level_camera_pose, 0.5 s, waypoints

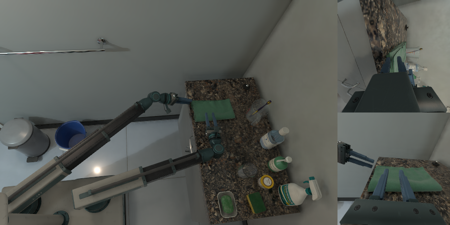R 330 1130 550, -5 19 98, 100 -1 5, 30. L 216 1169 657, 93 35 11, 35 -94 5, 19. Camera 2075, 7 90 44, 100 -7 0
R582783387495519598600499505030 L554792414593535511535406505019

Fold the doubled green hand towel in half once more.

R584783391493520598600500507041 L552792414593534511534406504023
